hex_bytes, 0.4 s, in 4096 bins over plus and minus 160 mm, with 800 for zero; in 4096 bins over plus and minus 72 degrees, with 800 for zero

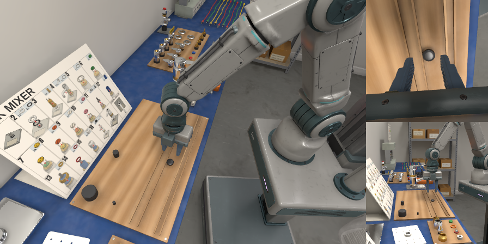R 11 571 381, 0 100 0, 94 0 -35, 39. Camera 641, 6 75 66, 100 -9 0

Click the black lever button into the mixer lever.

79381695380180B7E2A46
